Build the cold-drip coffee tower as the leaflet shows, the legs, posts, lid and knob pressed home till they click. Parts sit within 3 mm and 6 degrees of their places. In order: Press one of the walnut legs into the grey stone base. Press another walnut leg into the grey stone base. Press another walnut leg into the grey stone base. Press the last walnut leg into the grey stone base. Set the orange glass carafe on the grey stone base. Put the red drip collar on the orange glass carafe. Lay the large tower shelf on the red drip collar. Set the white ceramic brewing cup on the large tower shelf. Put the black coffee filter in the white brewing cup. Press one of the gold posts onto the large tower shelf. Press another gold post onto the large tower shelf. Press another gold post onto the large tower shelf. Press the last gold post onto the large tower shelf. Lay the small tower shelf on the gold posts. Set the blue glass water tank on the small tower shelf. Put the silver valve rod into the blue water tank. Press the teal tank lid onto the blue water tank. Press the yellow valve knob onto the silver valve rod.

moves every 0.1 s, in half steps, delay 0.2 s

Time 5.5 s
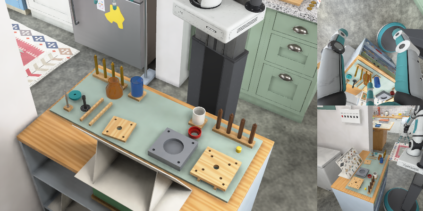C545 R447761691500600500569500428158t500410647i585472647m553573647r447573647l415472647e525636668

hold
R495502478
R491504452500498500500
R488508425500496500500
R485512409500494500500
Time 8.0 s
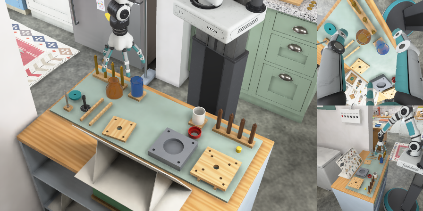C545 R464778588500600501583501444158t500410647i585472647m553573647r447573647l415472647e519642632

R513502481
hold
hold
hold
hold
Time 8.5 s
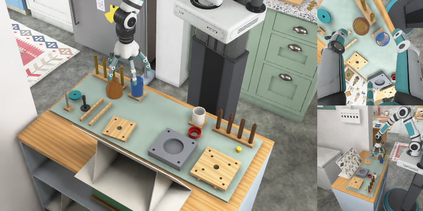C545 R469780580499600500584501446158t500410647i585472647m553573647r447573647l415472647e521643627

R500498504
hold
hold
R500498504
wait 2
R519500489
R538502472
R555508455
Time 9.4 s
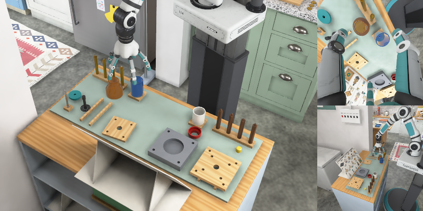C545 R469780580500600500584500446158t500410647i585472647m553573647r447573647l415472647e521643627

R567512444
R573512440
R572510438
R573510440
R573510440
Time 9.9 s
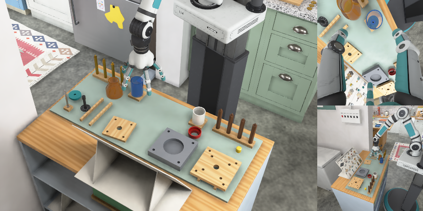C545 R486783566499600500584501446158t500410647i585472647m553573647r447573647l415472647e526644621

R573508440
R573508442
R573510442
R569512442
R555510455
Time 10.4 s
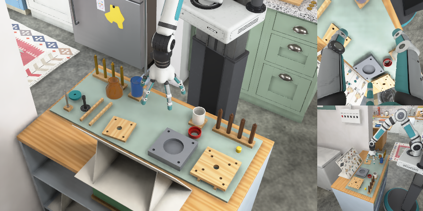C545 R506786549499600501584501446158t500410647i585472647m553573647r447573647l415472647e533647612

R538504470
R519500487
hold
hold
hold
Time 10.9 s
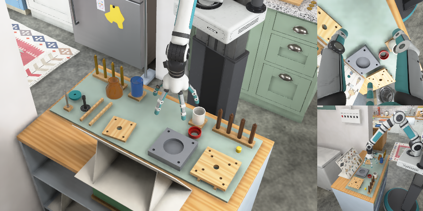C545 R517788539499600500584501446158t500410647i585472647m553573647r447573647l415472647e538650605

R512498503t500502500i498501500m499499500r501499500l502501500
R526498504t500505500i495502500m497496500r503496500l505502500
R540500506t500508500i492503500m495493500r505493500l508503500
R550500505t500510500i491503500m494492500r506492500l509503500
R556500505t500510500i491503500m494492500r506492500l509503500
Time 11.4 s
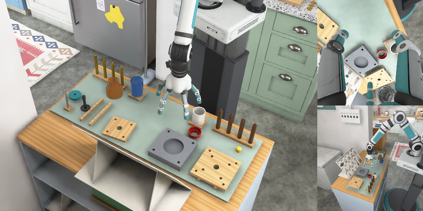C545 R521788540500600500584500446157t500414647i582474647m551570647r449570647l418474647e539650605

R556502505t500507500i490503500m494492500r506492500l510503500
R554502505t500506500i490503500m494491500r506491500l510503500
R554502505t500505500i490503500m494491500r506491500l510503500
R554504505t500506500i490503500m494491500r506491500l510503500
R552504505t500507500i490503500m493491500r507491500l510503500
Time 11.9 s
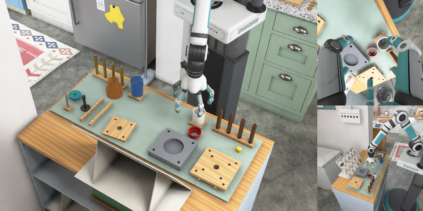C545 R536789540499600500584501446126t500427647i567478647m541557647r459557647l433478647e546648605

R554504503t500508500i489503500m493491500r507491500l511503500
R556502501t500508500i489504500m493491500r507491500l511504500
R558502503t500508500i489504500m493491500r507491500l511504500
R558504503t500509500i489504500m493491500r507491500l511504500
R556504503t500508500i489504500m493491500r507491500l511504500
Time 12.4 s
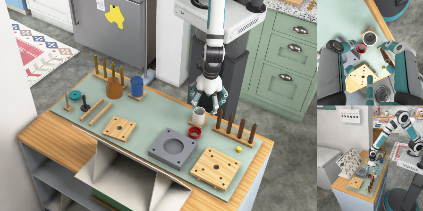C545 R551791540499600500584501446097t500438647i551483647m532543647r468543647l449483647e553648605

R554502503t500509500i489504500m493490500r507490500l511504500
R542500504t500510500i489503500m493490500r507490500l511504500
R526498504t500511500i494502500m497495500r503495500l506502500
R512498503t500511499i494502499m497495499r503495499l506502499
Rt500511499
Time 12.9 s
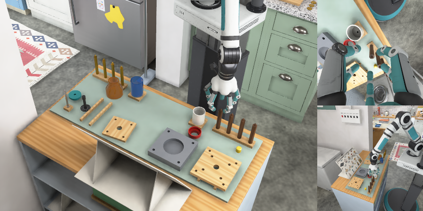C545 R565792541499600500584501446065t500453647i536489647m521530647r478530647l465489647e559649604

Rt500503499i496501499m497496499r503496499l504501499
Rt500508498i485505495m491487495r509488495l515504495
Rt500501500i499500500m499500500r501500500l501500500
Rt500503501i503499501m502503501r498503501l497499501
R500500502t500500501i502499501m501502501r499502501l498499501
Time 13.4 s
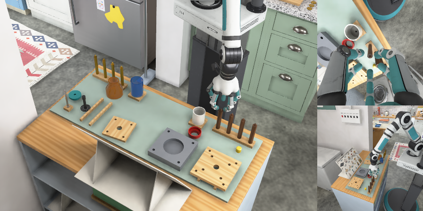C545 R565792541500600500584500446042t500465645i525492644m516521644r484521644l475492644e560649604

R500508504t500509497i489503495m493491495r507490495l511504495
R498518504t500502500i502499501m501502501r499502501l498499501
R498528502
R498536502
R498540502l496499501
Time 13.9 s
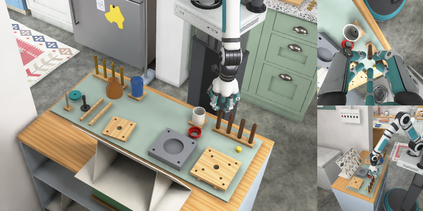C545 R565795541500600500584500446039t500470645i525492645m515521645r485521645l475492645e560650603

R498540502m501501500r499501500
R500540502
R500540504
R500530504
R500518502
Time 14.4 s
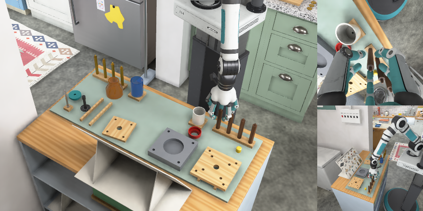C545 R565806540500600500584500446049t500468646i531490647m519526647r481526647l469490647e560656596

R500508502
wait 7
Rt500501500i498501500m499499500r500499500l501500500
Rt500504500i495502500m497496500r503496500l505502500
hold
Rt500504500i495502500m497496500r503496500l505502500
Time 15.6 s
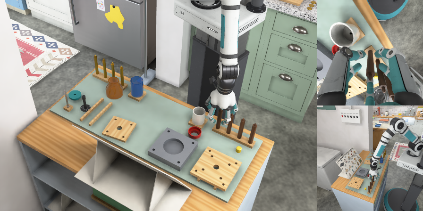C545 R565810541500600500584500446049t500468646i530490647m519526647r481526646l469490647e561660593

Rt500504500i495502500m497496500r503496500l505501500
Rt500504500i495502500m497496500r503496500l505501500
Rt500504500i494502500m497496500r503496500l505501500
Rt500504500i494502500m497496500r503496500l505502500
Rt500504500i494502500m497496500r503496500l505502500
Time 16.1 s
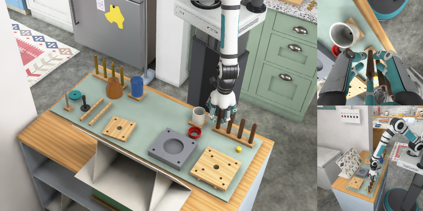C545 R565810541500600500584500446035t500475646i523493647m515520647r485521647l476492647e561660593

Rt500504501i494502500m497496500r503496500l505502500
Rt500504501i494502500m497495500r503496500l506502500
Rt500505500i494502500m497495500r503495500l506502500
Rt500506499i494502499m497495499r503495499l506502499
Rt500506499i498500499m496495499r501499499l501500499
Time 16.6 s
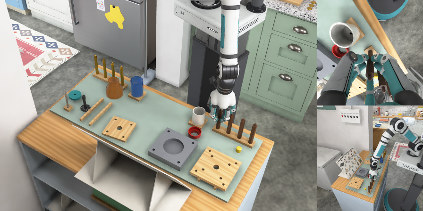C545 R565810541500600500584500446022t500481647i515495647m510515647r489515647l483495647e561660593

Rt500505500m499499499r500500499
Rt500507496i486505492m492490493r508489493l514505492
Rt500515490i474509483m486480484r515479484l526509483
Rt500516489i473509482m485479483r516477483l527509483
Rt500515490r515479483
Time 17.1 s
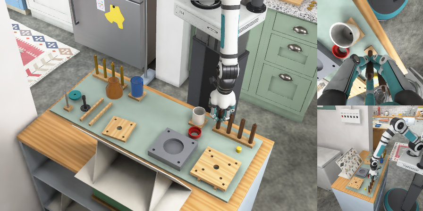C545 R565810541500600500584500446015t500486647i513496647m509512647r490514647l485495647e561660593

Ri475508482l525509483
Rt500515490i474509481m485479483r515478483l526509482
Rm484479482l526510481
Rt500516489i473509480r515477482l527510481
Rm484478481r516477481l527510480
Rt500517489i472510479r516476481l528510480
Rm483477480r516476480l528511479
Rt500518488i471510477m482477479l529511478
Ri471511477r517475479
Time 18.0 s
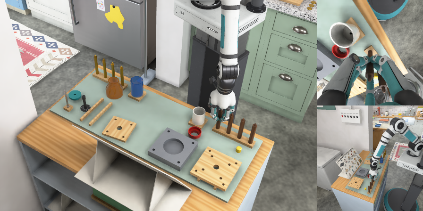C545 R565810541500600500584500446012t500487646i512496647m508511646r491512646l486495647e561660593

Ri470511476m482476478r517474478l530511477
Rt500519487m482476477l530512476
Ri469511476m481475477r518473477l531512476
Rt500520486i469511475m481475476r518473476l531512475
R500492502i468512474m481474475l532513474
R500486502t500521486m480474475r519472475
R498482504i467512473m480474474
R498480504
R498482504
R500482504
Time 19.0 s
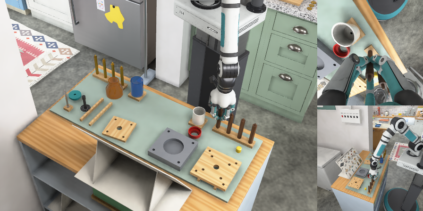C545 R565808541500600500584500446012t500487646i511496647m508511646r491512646l486495647e560658594

R500474502
R498464502
R490456499
R477452491
R461466484
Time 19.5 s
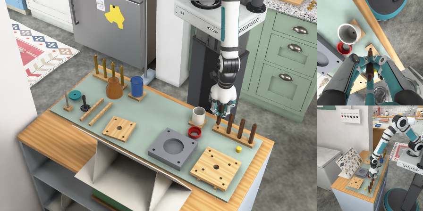C545 R565802541500600500584500446012t500487645i511496647m508511646r491512646l486495647e560654598

R447484477
R440496473
R440500473
R443502477500500500500
R443500479
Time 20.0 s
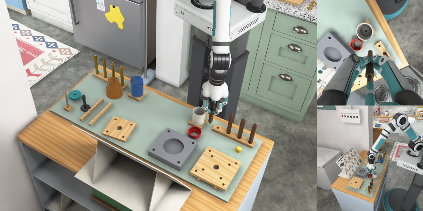C545 R554795535500600500584500446012t500487645i511496647m508511646r491512646l486495647e554653599

R441498477i468512473r518471474l532514473
R440496473
R440498473
R440500473
R440498475
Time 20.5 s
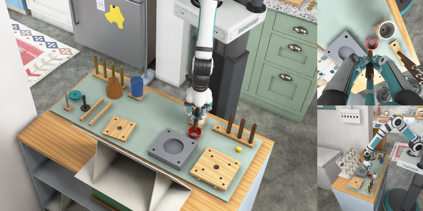C545 R538795528500600500584500446012t500487645i511496647m508511646r491512646l486495647e546657596

R440498473
R440498475
R442498473
R442498475
R442498473
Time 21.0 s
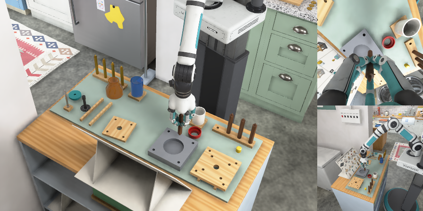C545 R521796519500600500584500446012t500487645i511496647m508511646r491512646l486495647e539663592

R440496475
R440498475
R442498473
R446502475
R463508484
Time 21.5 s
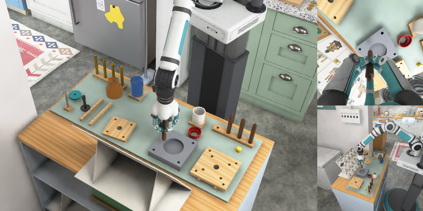C545 R505796511500600500584500446012t500487645i511497647m508511646r491512646l486495647e531671588

R482516495i469513474l532515473
R494512500
hold
hold
hold
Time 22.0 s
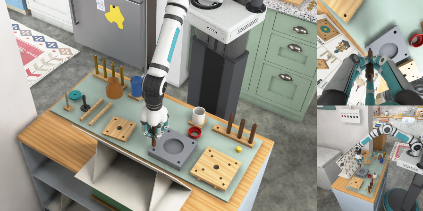C545 R497799507500600501584500446012t500488645i511497647m508511646r491512646l486496647e527677585

hold
R500500502
R500506504498500500500
R500510504496500500500
R498512504496500500500
R498510504
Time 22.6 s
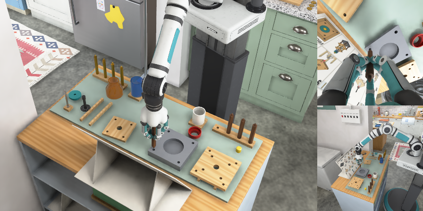C545 R497800507500600499584500446012t500488645i511497647m508511646r491512646l486496647e527678585

R500506504498500500500
hold
hold
hold
R500498502
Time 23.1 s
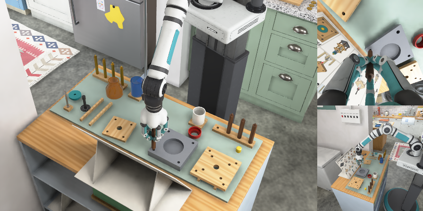C545 R497802507500600498584499446012t500488645i511497647m508511646r491512646l486496647e526678585

hold
hold
R500498504
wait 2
R500498504t499520486i469512475l532516473
R500502506
R500504506
R500504504
R500502502
R500502502
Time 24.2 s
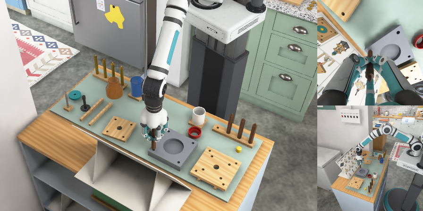C545 R497803507500600498584499446012t500488645i511497647m508511646r491512646l486496647e526678585

R500504504
R500504504
R500504504
R500504504
R500502502
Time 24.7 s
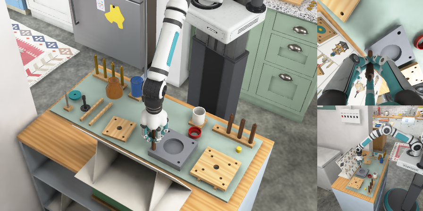C545 R497805507500600498584499446012t500488645i511497647m508511646r491512646l486496647e526679585

R500502502t499519487i470512476m479473474r518470474
R500502502
R500504504
R500506504
R500506504
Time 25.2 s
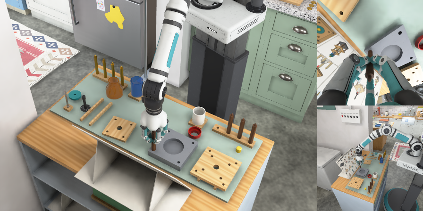C545 R496806507500600498584499446012t500488645i511497647m508511646r491512646l486496647e526680584

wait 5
R500508504
R500510504
R500512504
R500514504
hold
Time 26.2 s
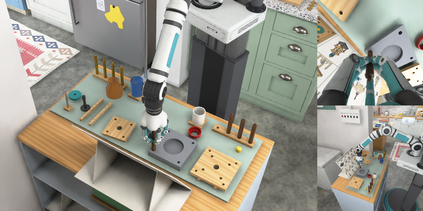C545 R497806507500600497584499446012t500488645i511497647m508511646r491512646l486496647e526681584

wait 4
R500510504
R500506504
R500504504
R500500504
R500496506
R498494506
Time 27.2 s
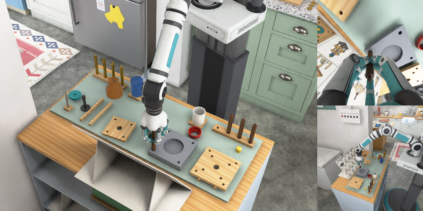C545 R497806507500600498584499446012t500488645i511497647m508511646r491512646l486496647e526681584

R498494504t499519487i471512477m479473473r518470473l532517473
hold
R500494504
hold
Rt499519487
Rt499519488
Rt499518487
Rt499518487
Rt499514491i477510484m483479481r514476481l526512481
Rt500505498i492504496m494492495r505491495l509505495
R498496504t500499500i501500500m500501500r500500501l500501500
Rr500501500l499500500
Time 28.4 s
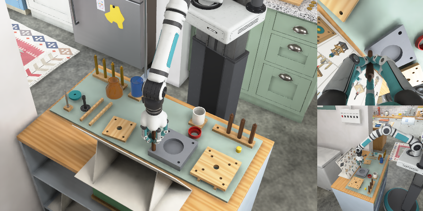C545 R497806507500600498584499446012t500487645i512497647m508511646r491512646l486496647e526680584

Rt500499499m500500499r500500499
R500500504i500500499r500499499l500500499
Rt500497500i502499499m501501499r499501499l498499499
Rt500493501i508497499m504505499r496504499l493498499
Rt500489501i512495499m507508499r493508498l490496499
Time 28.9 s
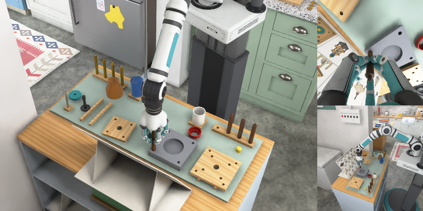C545 R496806507500600498584499446017t500485645i514497647m509514647r490515647l484495647e526680584

Rt500488501i513495500m508509500r492509499l489496500
Rm505507500r495506500l493497500
Rm502504501r498503501
R500492502r500500501
R500476502
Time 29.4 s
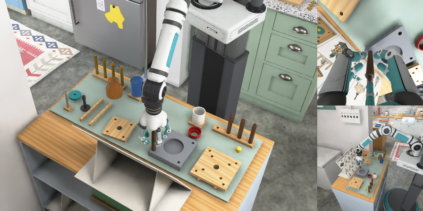C545 R496806507500600498584499446042t500472647i527491646m517523646r482524646l473491646e526680584

R502456504
R502438504
R504428504
R508426504
R521438509
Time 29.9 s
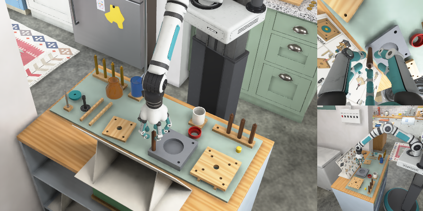C545 R497796507500600497584499446043t500471647i528491647m517524647r483524647l472491646e527675587

R543462517
R562484524
R570496526
R572500526
R570502526502500500500
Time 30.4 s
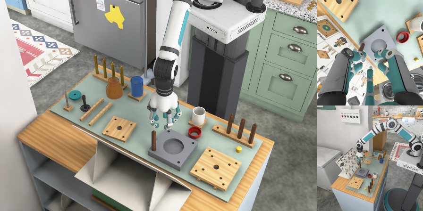C545 R507785511500600497584499446043t500471647i528491647m517524647r483524647l472491646e533664592

R568504528
R570504528
R572502528
R570500528
R570500528
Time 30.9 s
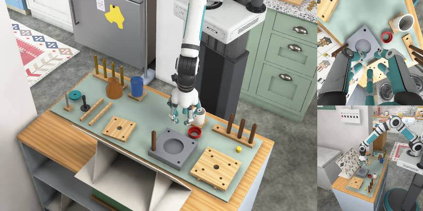C545 R526786518499600498584500446043t500471647i528491647m517524647r483524647l472491646e541658595

R572500526502500498500
R572500526
R572498526
R574498526
R572500526
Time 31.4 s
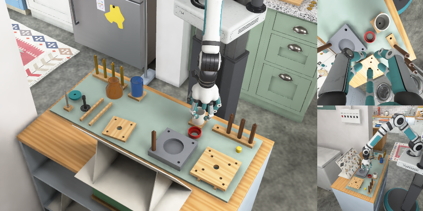C545 R546787525500600499584500446043t500471647i528491647m517524647r483524647l472491646e550654599

R570502528
R570500526
R570502524502498500500
R568514524
R557530523
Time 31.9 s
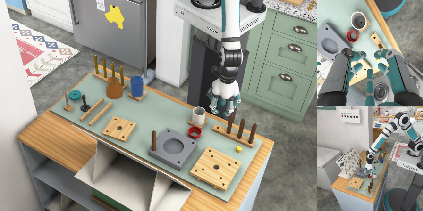C545 R565787531500600499584500446043t500471647i528491647m517524647r483524647l472491646e559651602

R533550514
R510564505
R498572502
R496568502
R500552504
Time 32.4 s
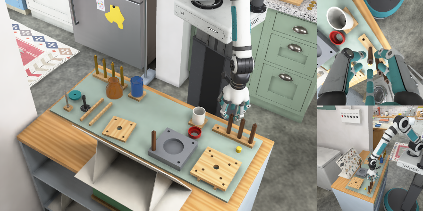C545 R575800535499600500584501446043t500471647i528491647m517524647r483524647l472491646e565655597

R502532504
R502514502
hold
hold
hold
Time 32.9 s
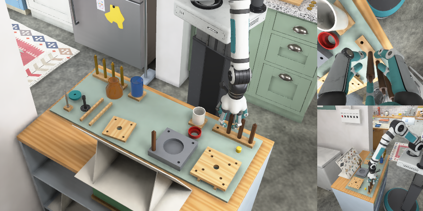C545 R575811535500600500584501446043t500471647i528491647m517524647r483524647l472491646e566663590

hold
R502498502t500502500i498501500m499497500r502498500l502501500
Rt500505500i495501500m497495500r503496500l504502500
R502498502t500505500r503496500
Rt500505500i495501500m497495500r503496500l505501500
Rt500505500i495502500m497495500r503496500l505501500
Rt500505500i495502500m497495500r503496500l505501500
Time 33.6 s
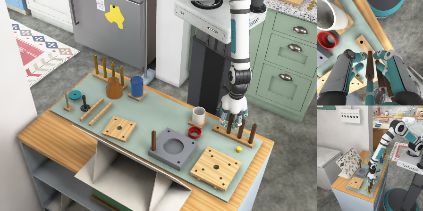C545 R576811534500600500584500446034t500476647i524492647m515520647r485520647l475492647e566663590

Rt500505500i495502500m496495500r503495500l505502500
Rt500505500i495502500m496495500r503495500l505502500
Rt500505500i495502500m496495500r504495500l505502500
Rt500505500i495502500m496495500r504495500l505502500
Ri494502500m496495500r504495500l505502500
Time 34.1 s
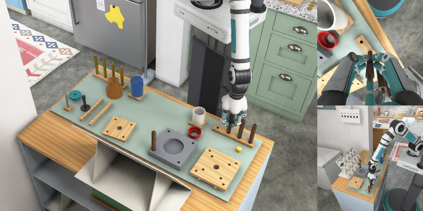C545 R576811534500600500584500446018t500483647i518494647m510513647r489514647l482494647e566663590

Rt500500499i494502500m499499499r501499499l501500500
R500498504t500503498i497501498m497496497r503496497l503501498
R500492504t500512493i486504490m489485489r511486489l516505490
R500484502t500521488i475508481m482476480r518476480l527509481
R500480502t500525483i469510474m478471472r521471473l533511474
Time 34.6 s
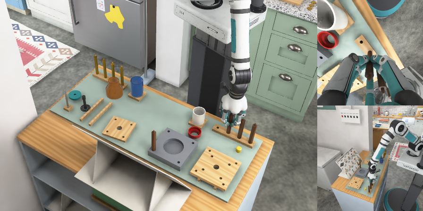C545 R576810535500600500584500446015t500484647i513496648m509511648r491512648l484495647e566663591

R500482504
R500482504
R500480502t500524484i470510476m479472473
R500472502l532509475
R498462502
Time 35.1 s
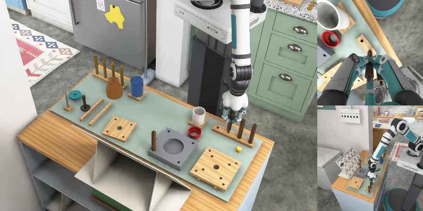C545 R576806535500600500584500446011t500486646i512496646m508510647r492511647l486496646e566660593

R484452493
R467452482
R452470467
R444490459
R443498455
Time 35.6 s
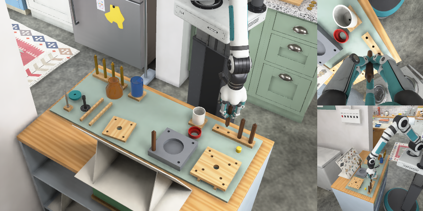C545 R571795531500600500584500446011t500486646i512496646m508510647r492511647l486496646e563655597

R443498457i477509480l529518475
R442498461t500518487m483478477r518476476l527512477
R440500461t500495503i506498504m502502502r500505503l497503502
R440500459t500499503i502499504m500498503r502503503l501504502
R439500457l502505501
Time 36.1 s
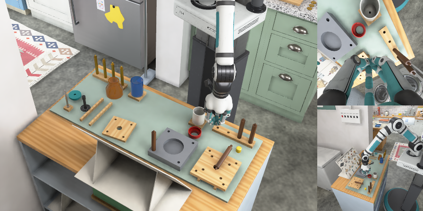C545 R556795519500600501584500446000t500492644i506498642m503506644r493503643l490493645e556660592

R439500457t500504500i498500501m496493501r504498502l506505499
R439498457t500506500i495501503r505496502l508505500
R441496457t500507499i494501502l510505500
R442494459t500511494i487504492m488483490r511487492l517507491
R441498457t500521486i474508479m480471479r520474481l530511478
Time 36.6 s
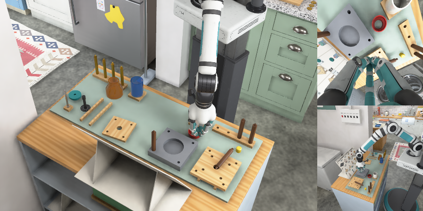C545 R539796506500600501585500447005t500490649i509498650m506510652r494507650l488495651e548668586

R441502457t500527481i465510470m474463469r525467471l538514468
R446508459t500527480i464510470m473462466r526466468l539514466
R452512465l538515467
R471520480
R490524495
